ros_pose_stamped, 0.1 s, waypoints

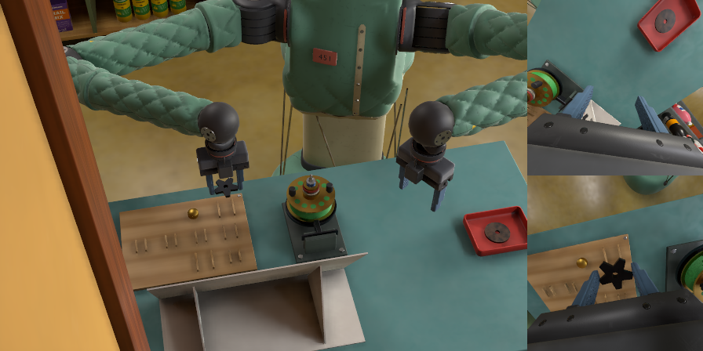R 631 -224 97, 0 0 -100, -35 94 0, 56. L 689 211 203, 0 0 -100, 61 79 0, 75. Camera 1808 104 1514, -65 -13 -75, -16 99 -4
right_pose: {position: {x: 0.6306, y: -0.2242, z: 0.0967}, orientation: {x: -0.177, y: 0.984, z: 0.000, w: 0.002}}
right_gripper: {position: 0.0559}
left_pose: {position: {x: 0.6887, y: 0.2113, z: 0.2034}, orientation: {x: 0.325, y: 0.946, z: 0.000, w: 0.000}}
left_gripper: {position: 0.0754}

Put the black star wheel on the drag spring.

right_pose: {position: {x: 0.6287, y: -0.2177, z: 0.1140}, orientation: {x: -0.163, y: 0.987, z: 0.002, w: -0.001}}
right_gripper: {position: 0.0461}
left_pose: {position: {x: 0.6889, y: 0.2110, z: 0.2038}, orientation: {x: 0.325, y: 0.946, z: -0.001, w: 0.001}}
